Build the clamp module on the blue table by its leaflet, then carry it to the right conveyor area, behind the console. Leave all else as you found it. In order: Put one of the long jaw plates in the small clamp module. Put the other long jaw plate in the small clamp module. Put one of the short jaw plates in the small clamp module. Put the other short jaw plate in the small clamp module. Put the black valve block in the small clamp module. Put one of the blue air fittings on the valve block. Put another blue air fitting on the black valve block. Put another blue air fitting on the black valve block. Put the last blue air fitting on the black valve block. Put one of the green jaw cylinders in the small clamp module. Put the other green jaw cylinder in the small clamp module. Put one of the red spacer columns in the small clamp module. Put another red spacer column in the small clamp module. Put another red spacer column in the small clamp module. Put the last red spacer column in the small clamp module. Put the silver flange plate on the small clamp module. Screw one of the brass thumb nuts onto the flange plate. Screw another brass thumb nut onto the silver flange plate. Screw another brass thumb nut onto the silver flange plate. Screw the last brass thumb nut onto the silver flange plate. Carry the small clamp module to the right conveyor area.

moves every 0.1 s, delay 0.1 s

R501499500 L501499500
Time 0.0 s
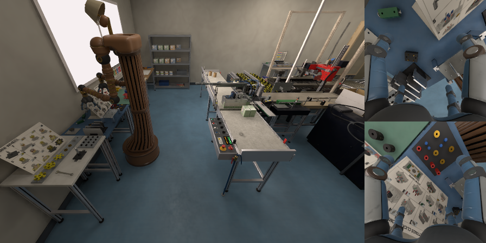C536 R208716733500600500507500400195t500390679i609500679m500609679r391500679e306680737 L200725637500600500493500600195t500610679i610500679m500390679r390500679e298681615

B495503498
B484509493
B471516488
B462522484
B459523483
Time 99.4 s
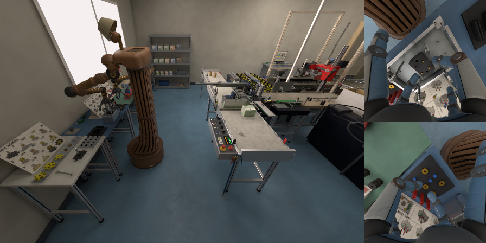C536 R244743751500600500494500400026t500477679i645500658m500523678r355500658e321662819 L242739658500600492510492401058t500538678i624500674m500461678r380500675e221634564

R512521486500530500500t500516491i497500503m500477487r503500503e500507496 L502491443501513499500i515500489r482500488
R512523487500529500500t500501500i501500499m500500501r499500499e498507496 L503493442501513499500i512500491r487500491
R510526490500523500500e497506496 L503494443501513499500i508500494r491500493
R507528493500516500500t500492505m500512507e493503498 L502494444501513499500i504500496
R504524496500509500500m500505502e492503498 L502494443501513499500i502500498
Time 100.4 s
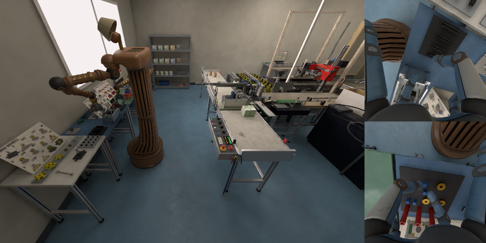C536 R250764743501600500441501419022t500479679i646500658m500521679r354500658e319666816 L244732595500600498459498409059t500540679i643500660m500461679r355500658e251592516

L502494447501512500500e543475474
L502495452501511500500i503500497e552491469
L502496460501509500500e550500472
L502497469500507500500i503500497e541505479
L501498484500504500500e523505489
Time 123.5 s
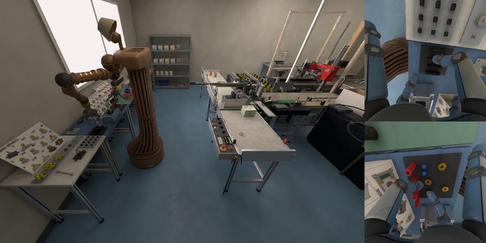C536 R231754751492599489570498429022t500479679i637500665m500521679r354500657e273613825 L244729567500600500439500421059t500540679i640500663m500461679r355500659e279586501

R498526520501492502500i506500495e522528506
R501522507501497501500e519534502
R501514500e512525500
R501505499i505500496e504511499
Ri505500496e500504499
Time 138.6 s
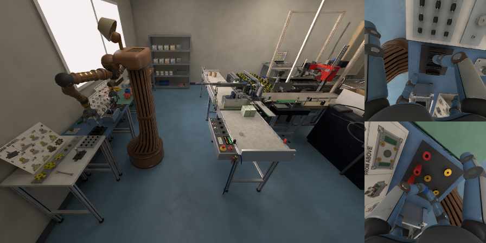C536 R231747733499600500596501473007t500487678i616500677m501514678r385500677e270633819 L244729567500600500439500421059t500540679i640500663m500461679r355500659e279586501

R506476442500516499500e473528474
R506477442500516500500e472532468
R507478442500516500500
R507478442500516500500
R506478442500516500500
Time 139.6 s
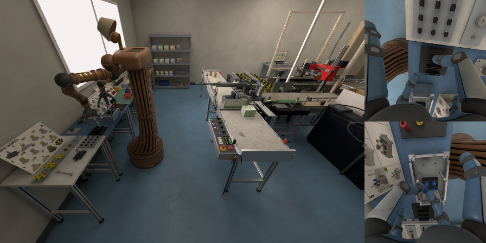C536 R236725668500600500562500422007t500487678i616500677m501514678r385500677e239663772 L244729567500600500439500421059t500540679i640500663m500461679r355500659e279586501

R504525468499509500500
R502536490
R502534501499500501500
R501524503
R501512502
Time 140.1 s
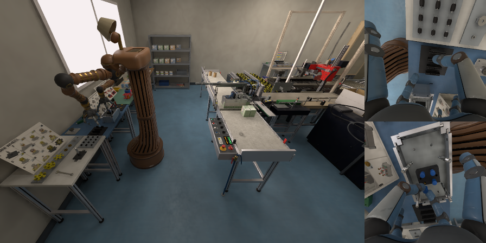C536 R237741660500600500556500417007t500487678i616500677m501514678r385500677e241671764 L244729567500600500439500421059t500540679i640500663m500461679r355500659e279586501

Ri499500500m498463471
hold
hold
hold
hold
R501500502
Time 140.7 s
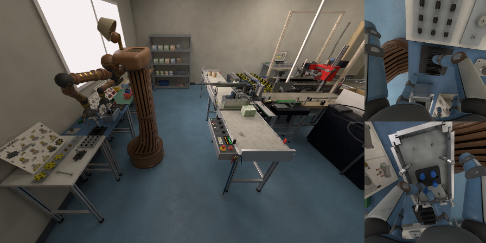C536 R237742660500600500556500417007t500487678i615500677m500514678r385500677e242671764 L244729567500600500439500421059t500540679i640500663m500461679r355500659e279586501

R501500502
hold
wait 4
R501500502
R501503502501500500500
R501504502
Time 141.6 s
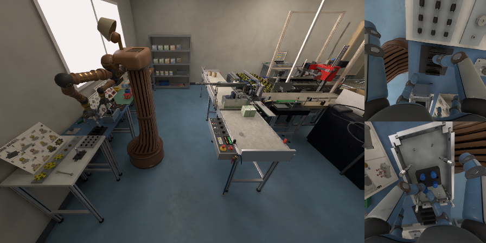C536 R237742660500600500556500417007t500487678i615500677m500514678r385500677e242671764 L244729567500600500439500421059t500540679i640500663m500461679r355500659e279586501

R501505501
R501505501
R501505501
R501505502
R501504502
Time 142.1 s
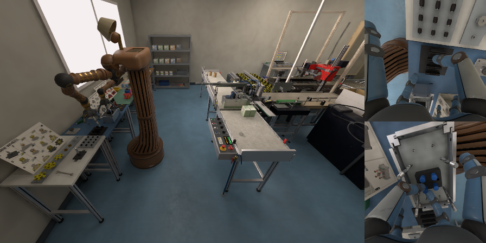C536 R237745660500600501556500417007t500487678i615500677m500514678r385500677e243672764 L244729567500600500439500421059t500540679i640500663m500461679r355500659e279586501

R501503501
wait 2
R501500501t500519488m499471480
Rt500507496m500489494
R501499501t500499500m500501500
R501497502t500499500m500501500
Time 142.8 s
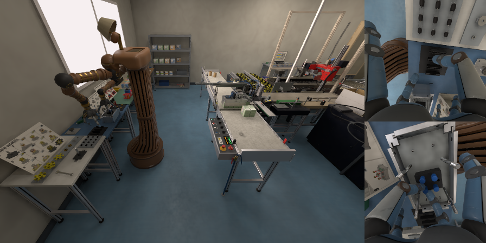C536 R237746660500600500556500417010t500486678i615500677m500515679r385500677e243672764 L244729567500600500439500421059t500540679i640500663m500461679r355500659e279586501

R501487502t500499499m500501499
R500475501t500498499m500501499
R497464500500499500500t500494500i509500496m500505500r491500496
R491459497500498500500t500488501i516500491m500511501r480500490
R472464492500494500500t500487501i517500490m500513501r482500490
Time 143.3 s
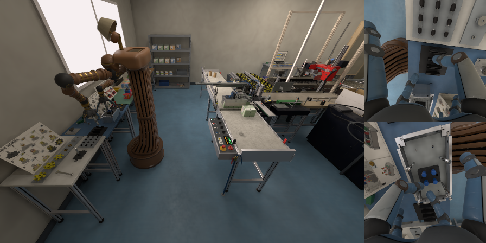C536 R235731660500600500557500418023t500479678i623500673m500521678r376500673e238667764 L244729567500600500439500421059t500540679i640500663m500461679r355500659e279586501

R454473487500491499500i516500490r484500489
R445479485500489499500i511500492r487500490
R443481484500488500500i509500493r490500492e474470480
R443482484499489501500i508500494r494500495e476470479
R444482485499489501500i504500497r497500497
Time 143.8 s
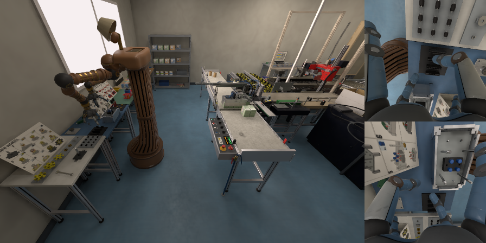C536 R205719651501600501573500431041t500470679i642500660m500530679r356500659e224652753 L244729567500600500439500421059t500540679i640500663m500461679r355500659e279586501

R444482485499488501500i503500497
R444482485499488502500
R443482485499489502500
R443482485499489501500i501500500e485473467
R443482485499489502500i500500501e486472463
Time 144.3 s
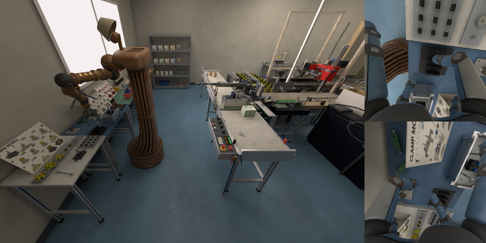C536 R173709642502600500586499450041t500470679i646500657m500531679r355500657e215638737 L244729567500600500439500421059t500540679i640500663m500461679r355500659e279586501

R444484485499489502500i500500501e490476461
R448491486500490502500e494483456
R452499488500491502500e497486453
R466520492499493503500e501499462
R485545498i501500499e506518475
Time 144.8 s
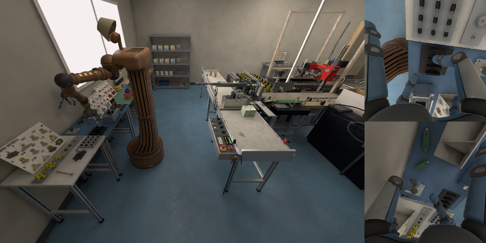C536 R146708634502600500594498467041t500470679i645500659m500531679r354500657e212629714 L244729567500600500439500421059t500540679i640500663m500461679r355500659e279586501

R498561502e509529481
R501563503500500502500e511528479
R502563503e513527475
R502563503e515526470
R502557502
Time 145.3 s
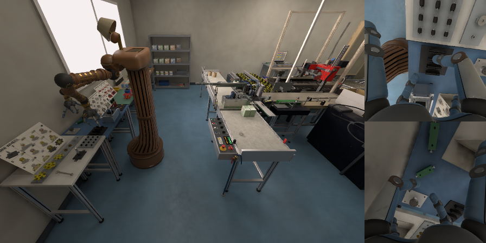C536 R145742634502600500595498467041t500470679i645500659m500531679r354500657e219643702 L244729567500600500439500421059t500540679i640500663m500461679r355500659e279586501

R502549502
R502536503
R502523503
R501514503
R503511503e519498455
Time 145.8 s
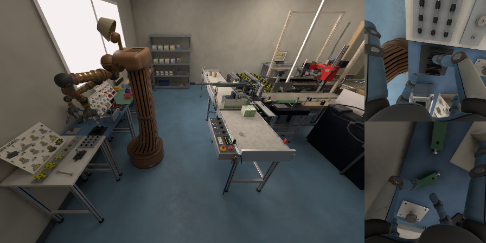C536 R144760634501600500594499467041t500470679i644500659m500531679r355500657e227649684 L244729567500600500439500421059t500540679i640500663m500461679r355500659e279586501

R505505503e514498469
hold
hold
hold
hold
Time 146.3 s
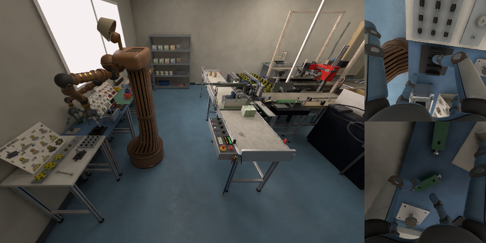C536 R144762634500600500594500467041t500470679i644500659m500531679r355500657e230648676 L244729567500600500439500421059t500540679i640500663m500461679r355500659e279586501

hold
hold
hold
hold
R506503504e499504508
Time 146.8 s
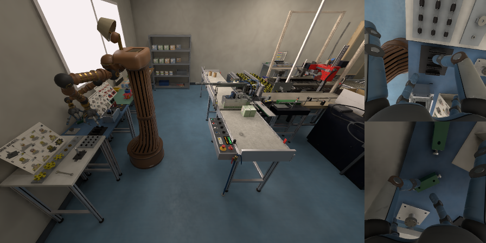C536 R144762634500600500594500467041t500470679i644500659m500531679r355500657e230648676 L244729567500600500439500421059t500540679i640500663m500461679r355500659e279586501

R506504505e499505509
Re499502505
hold
R505497503
hold
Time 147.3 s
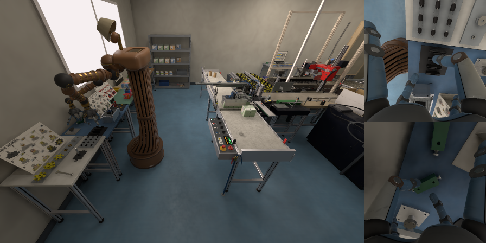C536 R144764634500600500594500467041t500470679i644500659m500531679r355500657e230650678 L244729567500600500439500421059t500540679i640500663m500461679r355500659e279586501

R505498503
R504502503 L501504501
R504508503 L501510501
R504511503 L501513502
R504507503 L501509501
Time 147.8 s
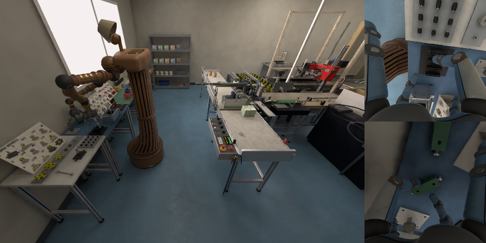C536 R144768634500600500594500467041t500470679i644500659m500531679r355500657e230654678 L244733567500600500439500421059t500540679i640500663m500461679r355500659e279590501

hold
hold
hold
hold
hold
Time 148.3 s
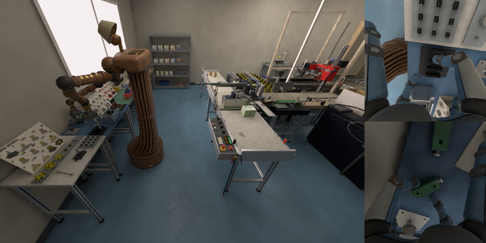C536 R144769634500600500594500467041t500470679i644500659m500531679r355500657e230655678 L244734567500600500439500421059t500540679i640500663m500461679r355500659e280591501

Rt500504500m500495500
Rt500505500
Rt500505500m500495500
Rt500505500m500494500
Rt500505500m500495500
Rt500499500m500494500
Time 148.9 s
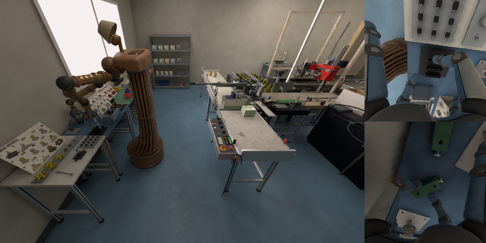C536 R144769634500600500594500467029t500476680i644500659m500524680r355500657e230655678 L244734567500600500439500421059t500540679i640500663m500461679r355500659e279591501

R505497502t500508495i500500499m500487493r501500501
Rt500519489i497500503m500473483r503500503
Rt500529482i494500505m500463472r506500505
Ri492500506m499465474r508500506
Ri492500506m498465475r508500506
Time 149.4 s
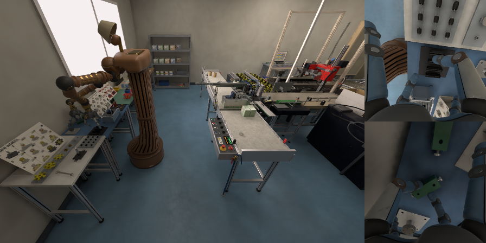C536 R145769634500600500594500467024t500477678i638500665m502521678r360500662e230655678 L244734567500600500439500421059t500540679i640500663m500461679r355500659e279591501

Ri492500506r508500506
Ri492500505r508500505
Rr508500505
R504494503i497500502m497465475r508500505e497500510
R504489503i495500503r507500504e488501531
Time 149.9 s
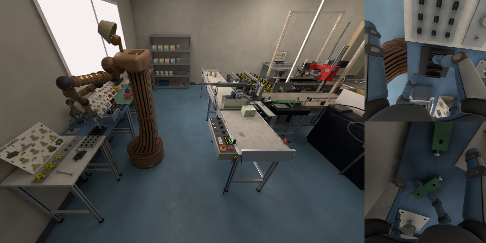C536 R145769634500600500595500467024t500477678i627500672m502521678r372500670e229655680 L244734567500600500439500421059t500540679i640500663m500461679r355500659e280591501

R504485504r507500504e486500537
R504480504i498500501r507500504e490496527
R504468502499500500500i499500501e489492526
R504456501i499500500m497465475r506500503e487486527
R503446501e486480524
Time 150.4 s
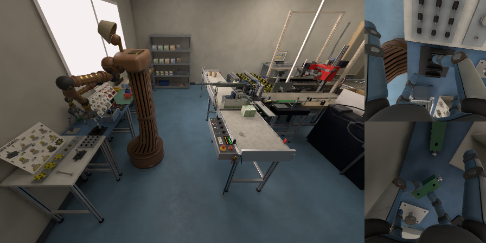C536 R145755635499600500594501467024t500477678i623500674m501521678r381500675e220652703 L244734567500600500439500421059t500540679i640500663m500461679r355500659e280591501

R502440501i501500499e486477519
R502437501i498500501m496465475e487474514
R502436501i496500502e489473510
R503436501500501499500e490472507
R508438501500502499500e491472508
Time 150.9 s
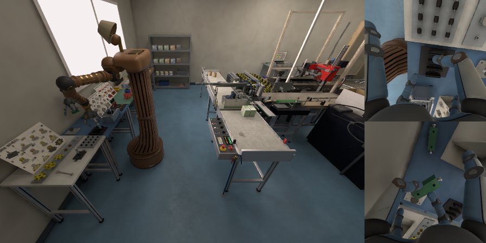C536 R146721635498600500594502466024t500477678i619500676m501521678r384500676e213638716 L244734567500600500439500421059t500540679i640500663m500461679r355500659e280591501

R519441502500505499500
R532449503500508498500t501527483i498500500
R546466504500512498500
R556482505500515498500t501527483i498500501e502505524
R561499505500516498500e505514522
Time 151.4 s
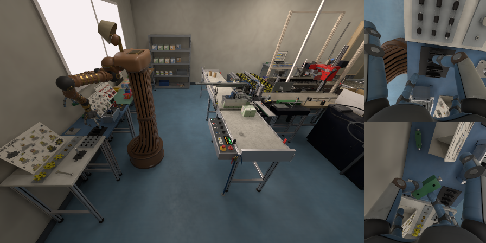C536 R165699637498600500586502449024t500477678i617500676m500521678r384500676e212633732 L244734567500600500439500421059t500540679i640500663m500461679r355500659e280591501

R561510505500516498500e507520518
R561516505500516498500e509525514
R561517505500516498500e510526512
R561518505500516498500e510525508
R561517505501516498500
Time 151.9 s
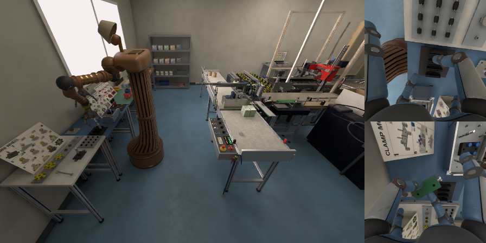C536 R199707640498600499566501425024t500477678i616500677m500521678r384500676e217647743 L244734567500600500439500421059t500540679i640500663m500461679r355500659e280591501

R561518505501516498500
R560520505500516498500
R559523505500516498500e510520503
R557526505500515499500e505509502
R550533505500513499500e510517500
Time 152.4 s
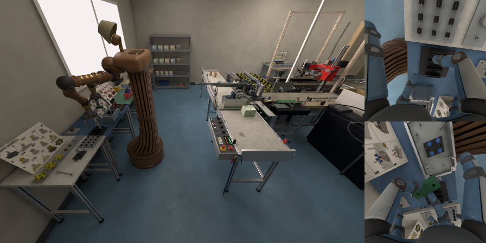C536 R231719642498600499540500408023t500478678i616500677m497520678r384500676e223659746 L244734567500600500439500421059t500540679i640500663m500461679r355500659e280591501

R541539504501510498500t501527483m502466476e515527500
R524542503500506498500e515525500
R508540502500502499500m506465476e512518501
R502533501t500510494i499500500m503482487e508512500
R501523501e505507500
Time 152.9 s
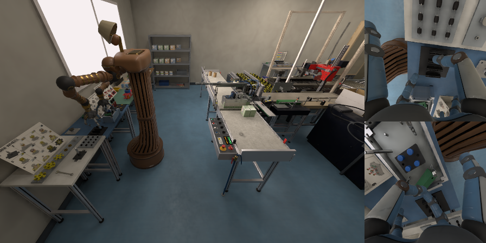C536 R242741643500600500530500405000t500492671i616500677m497505669r384500677e231670746 L244734567500600500439500421059t500540679i640500663m500461679r355500659e279591501

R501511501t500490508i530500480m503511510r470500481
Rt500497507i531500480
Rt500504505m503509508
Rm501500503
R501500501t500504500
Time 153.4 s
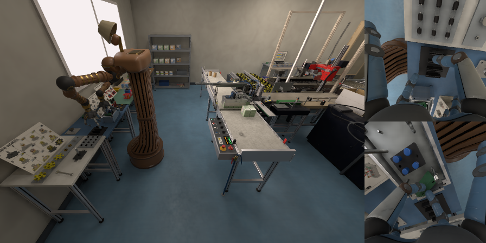C536 R242744643500600500530500405003t500491679i645500658m500514679r355500658e231671747 L244734567500600500439500421059t500540679i640500663m500461679r355500659e279591501

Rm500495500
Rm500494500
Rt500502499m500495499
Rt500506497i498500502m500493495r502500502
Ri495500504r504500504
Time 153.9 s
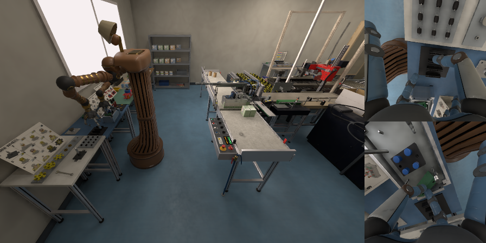C536 R242744643500600500530500405000t500492679i646500658m500508679r354500658e231671747 L244734567500600500439500421059t500540679i640500663m500461679r355500659e279591501

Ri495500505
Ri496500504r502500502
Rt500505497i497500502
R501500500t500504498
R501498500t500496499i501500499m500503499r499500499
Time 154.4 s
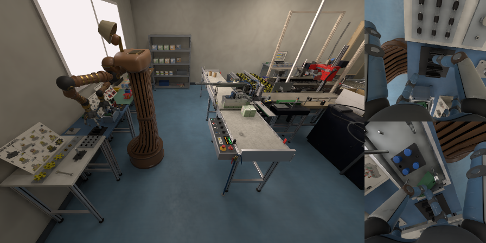C536 R242744643500600500530500405000t500493679i636500666m500509678r358500661e231671747 L244734567500600500439500421059t500540679i640500663m500461679r355500659e279591501

R501496500t500484502i508500493m500516501r497500497
R501496501500499500500t500474502i511500491m500524501r496500496
R502496502500497500500t500480501i508500493r495500496
R503496502500495500500t500488499i508500493
R504497503500493500500i503500497
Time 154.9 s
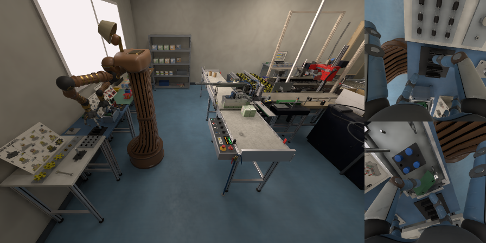C536 R242742643500600500534500406044t500468679i644500659m500532679r355500659e230670747 L244734567500600500439500421059t500540679i640500663m500461679r355500659e279591501

R505498503500491500500
R505498503500490500500
R504498503500490500500
R504498503500490500500
R504499502499490500500
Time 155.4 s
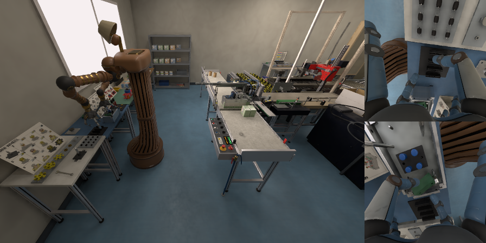C536 R244741645500600500552500414047t500466679i645500658m500533679r354500657e228667747 L244734567500600500439500421059t500540679i640500663m500461679r355500659e279591501

R504499502499492500500
R503499503500496500500
hold
hold
R501499500500500500500
hold
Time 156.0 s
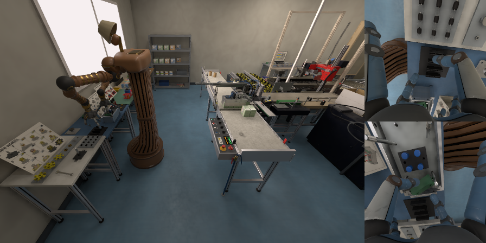C536 R245741645500600500558500418047t500466679i645500658m500533679r354500657e228665747 L244734567500600500439500421059t500540679i640500663m500461679r355500659e279591501

hold
hold
R502499501501497506500t500503499m500497499r501500501
R504499501502493513500t500509496i496500503m500488495r504500503
R506498500502492516500t500503499i500501500m500496499r501500501
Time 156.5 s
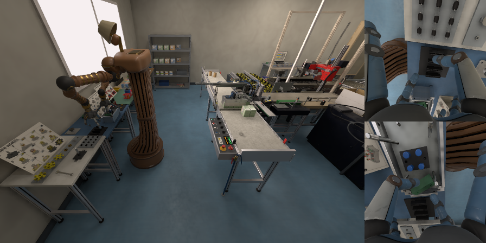C536 R245741645490600501562507422040t500470678i645500659m500530677r355500658e226664744 L244734567500600500439500421059t500540679i640500663m500461679r355500659e279591501

R506498499502492516500t500508497i496500503m500488495r504500503
R505498500503492516500t500499501i502500498m500501501r498500499
R505499500504493515500t500496502i502500498m500506503r498500498
R504504500503494513500
R503508500503495510500i502500499
